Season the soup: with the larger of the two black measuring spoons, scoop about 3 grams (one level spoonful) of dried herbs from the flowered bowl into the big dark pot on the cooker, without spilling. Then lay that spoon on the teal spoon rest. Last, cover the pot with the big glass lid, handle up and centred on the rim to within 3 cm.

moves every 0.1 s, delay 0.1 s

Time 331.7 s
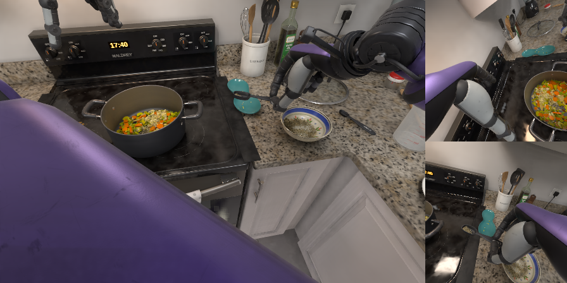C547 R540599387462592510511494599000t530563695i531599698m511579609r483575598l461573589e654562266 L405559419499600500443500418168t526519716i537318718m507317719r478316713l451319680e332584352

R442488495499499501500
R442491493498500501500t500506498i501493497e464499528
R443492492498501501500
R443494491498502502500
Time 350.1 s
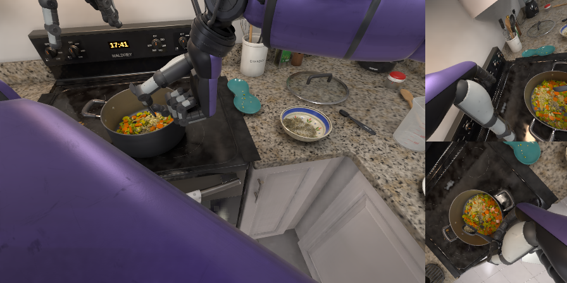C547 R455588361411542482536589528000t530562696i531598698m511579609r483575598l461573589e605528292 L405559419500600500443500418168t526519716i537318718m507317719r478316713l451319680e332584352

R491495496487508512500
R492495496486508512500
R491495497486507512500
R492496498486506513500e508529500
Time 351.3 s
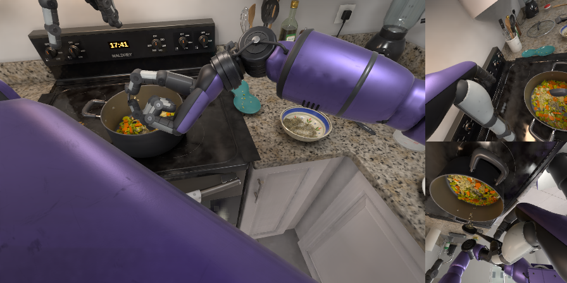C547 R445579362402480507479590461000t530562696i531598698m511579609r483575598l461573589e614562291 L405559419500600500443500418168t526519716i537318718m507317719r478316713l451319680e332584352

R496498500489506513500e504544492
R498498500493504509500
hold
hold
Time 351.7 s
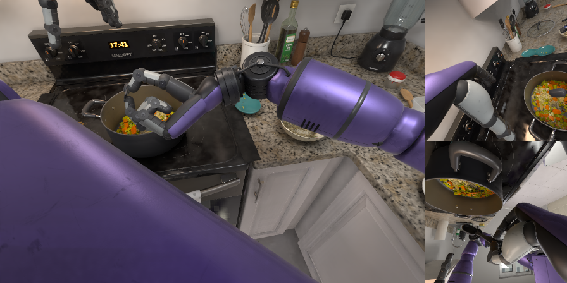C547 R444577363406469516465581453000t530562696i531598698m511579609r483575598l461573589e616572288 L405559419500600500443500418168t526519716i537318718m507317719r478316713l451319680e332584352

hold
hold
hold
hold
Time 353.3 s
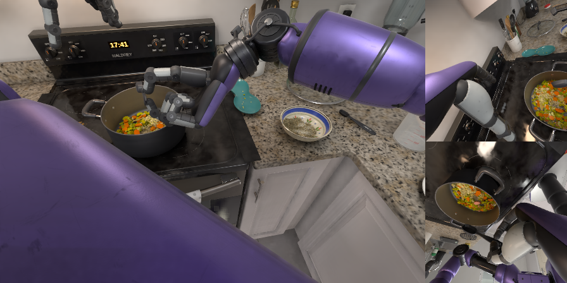C547 R457580362401499489501597477000t530562696i531598698m511579609r483575598l461573589e615548291 L405559419500600500443500418168t526519716i537318718m507317719r478316713l451319680e332584352

R522499501511492486500
R526499502510491486500
R531499502510491486500e493473500
R533498503510490487500e495474498
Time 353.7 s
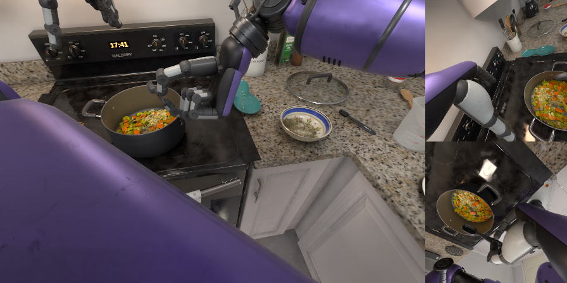C547 R469582362405521478523597494000t530562696i531598698m511579609r483575598l461573589e613533290 L405558419500600500443500418168t526519716i537318718m507317719r478316713l451319680e332584352

R535498503510490487500
R535498503510490486500
R535499501509490485500
R534498502509490486500
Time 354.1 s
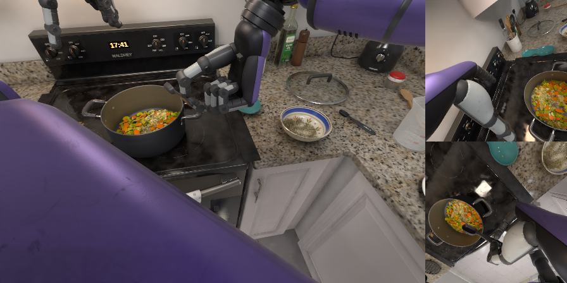C547 R486583363415542468540591513000t530562696i531598698m511579609r483575598l461573589e613522288 L405559419500600500443500418168t526519716i537318718m507317719r478316713l451319680e332584352

R535498502509490486500
R535499502509490486500
R535499503509489486500
R534499504508489486500
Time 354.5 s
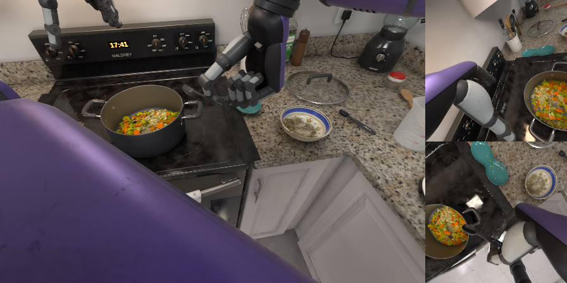C547 R502584364431562463553578533000t530562696i531598698m511579609r483575598l461573589e613512285 L405559419500600500443500418168t526519716i537318718m507317719r478316713l451319680e332584352

R534498505508488486500
R534499505507488486500
R534499505507488487500
R534499504507488487500e501503501
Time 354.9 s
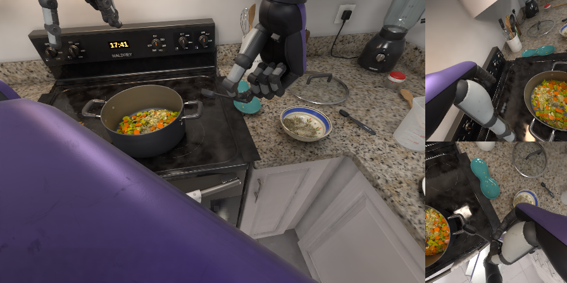C547 R519585367451577459558563551000t530562696i531598698m511579609r483575598l461573589e612505283 L405559419500600500443500418168t526519716i537318718m507317719r478316713l451319680e332584352

R534498504508488486500e504504500
R534500503507488486500e503499498
R534499503507487487500e504494496
R533499504506487487500e507503498
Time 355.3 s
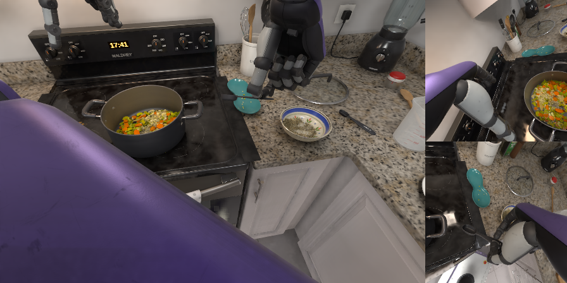C547 R535586369475589461557546568000t530562696i531598698m511579609r483575598l461573589e615502281 L405559419500600500443500418168t526519716i537318718m507317719r478316713l451319680e332584352

R533499505506487487500e509511501
R532500504505488487500e508508500
R531499504505488487500e508506499
R531498504505487487500e511512500
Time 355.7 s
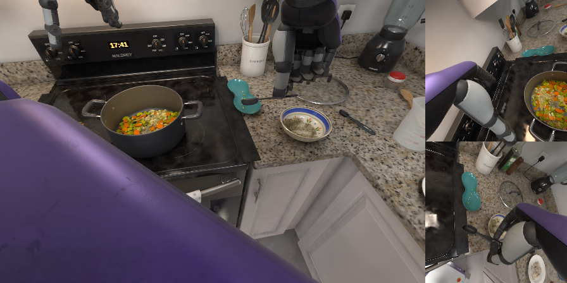C547 R551586372500594466549529582000t530562696i531598698m511579609r483575598l461573589e619502279 L405559419500600500443500418168t526519716i537318718m507317719r478316713l451319680e332584352

R531499504505486487500e513512499
R532500504504487487500e513508497
R531500503504487487500e514509497
R531501502504487487500e514507496
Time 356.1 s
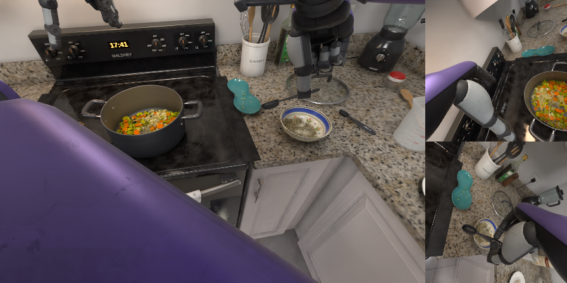C547 R567586375524594475535515593000t530562696i531598698m511579609r483575598l461573589e625503276 L405559419500600500443500418168t526519716i537318718m507317719r478316713l451319680e332584352

R531503502503488486500t499506498e514509496
R531505502503489486500e513512498
R531509501502490485500
R530512501502490484500
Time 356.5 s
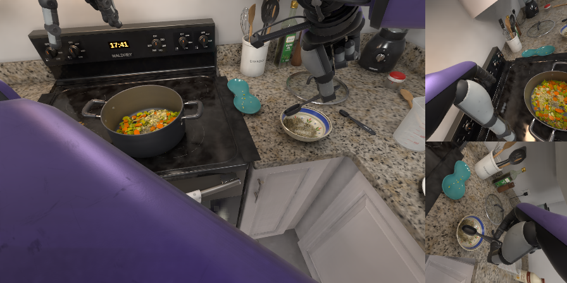C547 R582588377548587486520505598000t530562696i531598698m511579609r483575598l461573589e631503273 L405559419500600500443500418168t526519716i537318718m507317719r478316713l451319680e332584352

R527514500501492484500
R524518500501493485500
R518524500500494485500
R513526499499496487500
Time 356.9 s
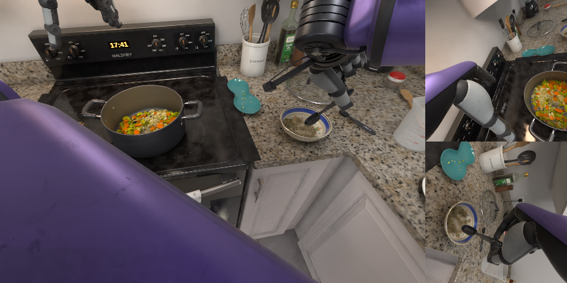C547 R595596379568573494509500600000t530562696i531598698m511579609r483575598l461573589e630502273 L405559419500600500443500418168t526519716i537318718m507317719r478316713l451319680e332584352

R506516499500498492500
hold
hold
hold
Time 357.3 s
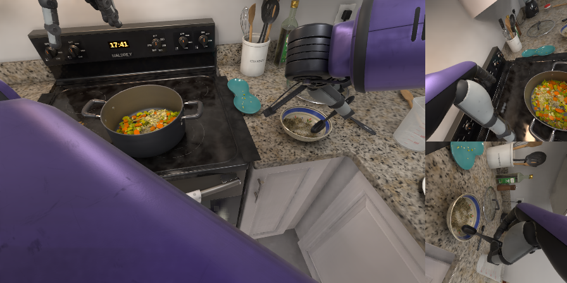C547 R597600379574568495507500600000t530562696i531598698m511579609r483575598l461573589e628503275 L405559419500600500443500418168t526519716i537318718m507317719r478316713l451319680e332584352

R501510500
R500518502e502523509
R494516505e500531513
R487507509e497535515
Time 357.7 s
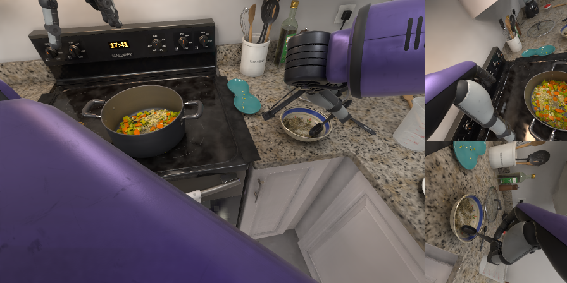C547 R596605380573568495507500600000t530562696i531598698m511579609r483575598l461573589e628509277 L405559419500600500443500418168t526519716i537318718m507317719r478316713l451319680e332585352

R481501512501500499500e493535516
R478500513501500500500e490537517
R478500513501500501500e491537515
R483500512501499502500e497538511
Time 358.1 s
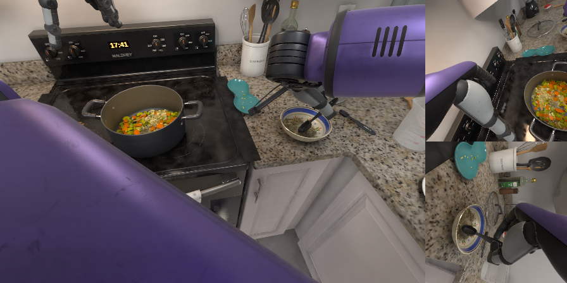C547 R588606386572569494508500600000t529562696i531598698m511579609r483575598l461573589e624522283 L405559419500600500443500418168t526519716i537318718m507317719r478316713l451319680e332584352

R497493505501499500500e507534504
R513486498501499497500e513522498
R524489498e517509493
R527496503e516498491
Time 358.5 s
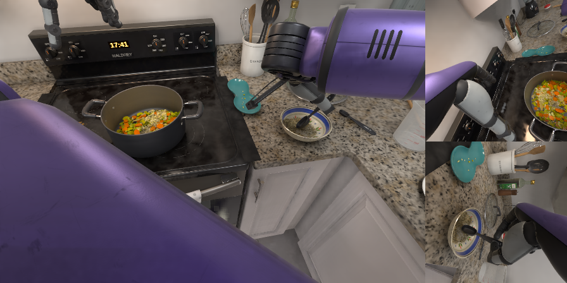C547 R591602388573568495507499600000t529562696i531598698m511579609r483575598l461573589e628529283 L405559419500600500443500418168t526519716i537318718m507317719r478316713l451319680e332584352

R528500505e512497493
R525500505
R519505501
R511507499501500500500
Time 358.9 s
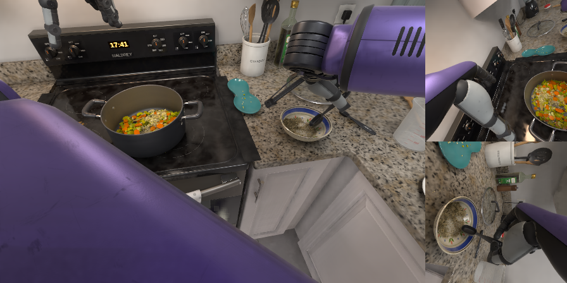C547 R602603390573568495507500600000t529562696i531598698m511579609r483575598l461573589e634526279 L405559419500600500443500418168t526519716i537318718m507317719r478316713l451319680e332584352

R498507498
R485505499
R475502499500500501500
R471501498501500504500
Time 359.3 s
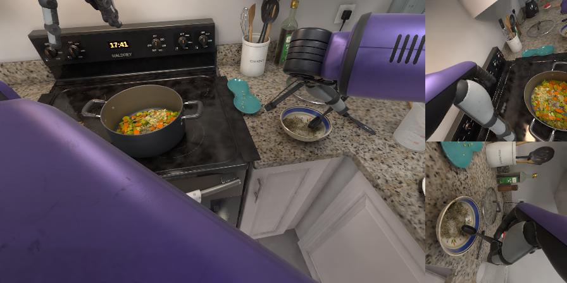C547 R598606390572569495508499600000t529562696i531598698m511579609r483575598l461573589e632528281 L405559419500600500443500418168t526519716i537318718m507317719r478316713l451319680e332584352

R474502498502500509500
R480503498502500514500t501507498i501495498e510520498
R490503497502500517500e523523490 Le497492500
R499504497502500518500
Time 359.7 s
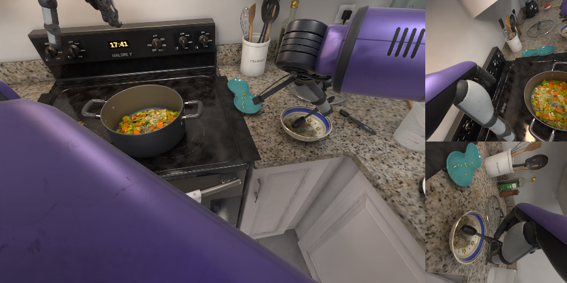C547 R588608390559581497508498600000t529562696i531598698m511579609r483575598l461573589e635532280 L405559419500600500443500418168t526519716i537318718m507317719r478316713l451319680e332584351

R508505497503500519500
R512510496503500520500
R515512496503500520500
R516513497503500519500
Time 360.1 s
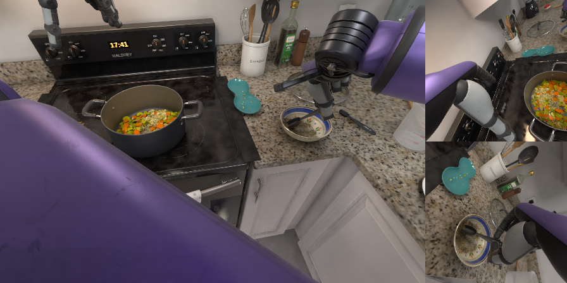C547 R590613389535594501508497600000t529562696i531598698m511579609r483575598l461573589e651541269 L405559419500600500443500418168t526519716i537318718m507317719r478316713l451319680e332584351

R514513497503501519500
R511513497503501519500
R509513497503500519500
R507513498503500519500
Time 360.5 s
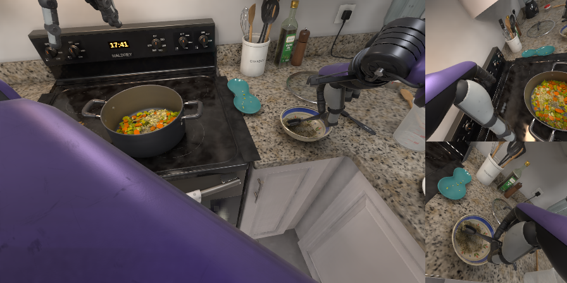C547 R593619389508600504509496600000t529562696i531598698m511579609r483575598l461573589e664553257 L405559419500600500443500418168t526519716i537318718m507317719r478316713l451319680e332584351

R504510498503501518500
R502508498503501517500
R501505499503501515500
R502502499503501515500
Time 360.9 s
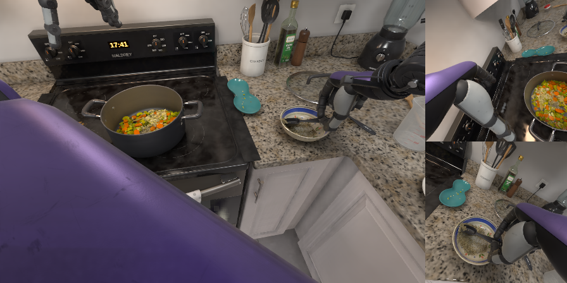C547 R593623389483598507510495599000t529562696i531598698m511579609r483575598l461573589e671564247 L405559419500600500443500418168t526519716i537318718m507317719r478316713l451319680e332584352

R508497499503501515500
R513493499503501515500
R511493499502501510500
hold
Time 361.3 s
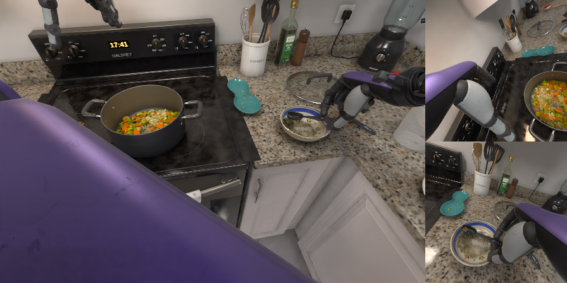C547 R596621389464593510512494599000t529562696i531598698m511579609r483575598l461573589e675571239 L405559419500600500443500418168t526519716i537318718m507317719r478316713l451319680e332584352

hold
hold
hold
hold
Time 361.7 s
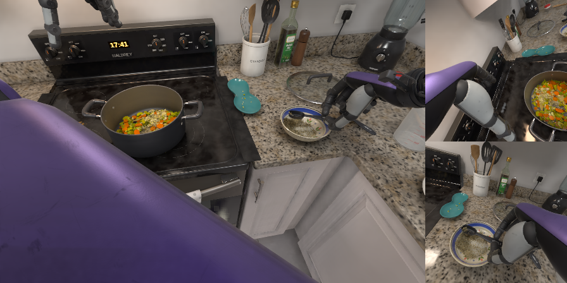C547 R596621389464593510512494599000t529562696i531598698m511579609r483575598l461573589e675571239 L405559419500600500443500418168t526519716i537318718m507317719r478316713l451319680e332584352

R499499499
hold
hold
R499492498499500493500
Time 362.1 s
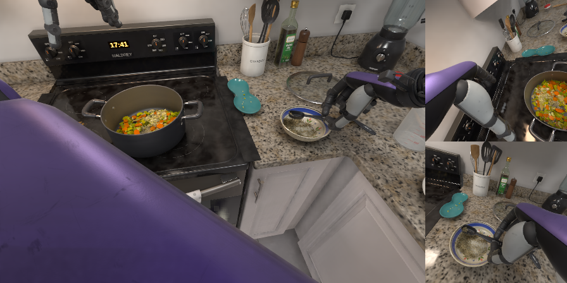C547 R596621389464593510513494599000t529562696i531598698m511579609r483575598l461573589e675571239 L405559419500600500443500418168t526519716i537318718m507317719r478316713l451319680e332584352

R499486497498500485500t502506497
R497481497497499481500
R497483496496499481500
R499483496497500481500
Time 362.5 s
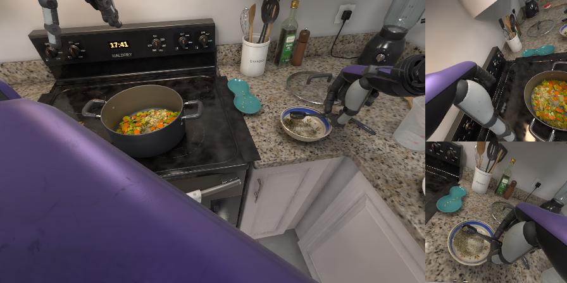C547 R597616388486599507511494599000t530562696i531598698m511579609r483575598l461573589e672559247 L405559419500600500443500418168t526519716i537318718m507317719r478316713l451319680e332584352

R500484496497500481500
R498484496496499481500
R497485497496499481500
R497488498496499481500e475482528
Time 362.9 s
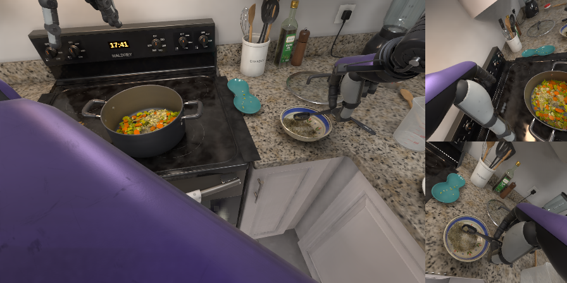C547 R599610387514599504510495599000t530562696i531598698m511579609r483575598l461573589e665545256 L405559419499600500443500418168t526519716i537318718m507317719r478316713l451319680e332584352

R496492499496499482500e474484527
R495495499497500482500
R495494500497500481500
R495495499497499481500
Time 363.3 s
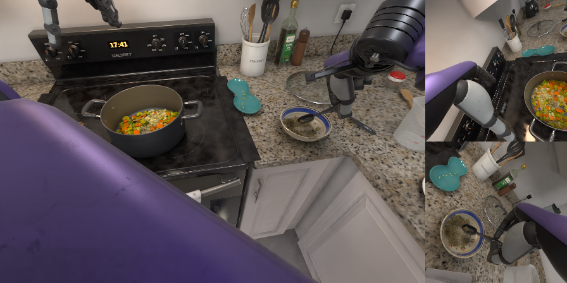C547 R600607387539592500509496600000t530562696i531598698m511579609r483575598l461573589e655536266 L405559419499600500443500418168t526519716i537318718m507317719r478316713l451319680e332584352

R495495500497499481500
R496495499497500482500
R495497499497500482500
R491502500497500483500
